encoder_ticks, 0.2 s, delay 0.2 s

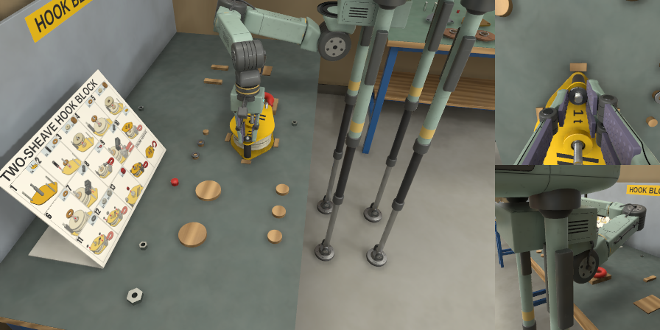R joints -9 105 -81 104 -73 95 25, 447 425 928, 0 0 -100, 100 -1 0, 23. Torso joints 617. Base. Camera 300 1260 1603, 13 -72 -68, -99 -17 0
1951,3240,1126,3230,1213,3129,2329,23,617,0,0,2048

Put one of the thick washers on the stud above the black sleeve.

1951,3236,1121,3233,1209,3125,2330,37,617,0,0,2048
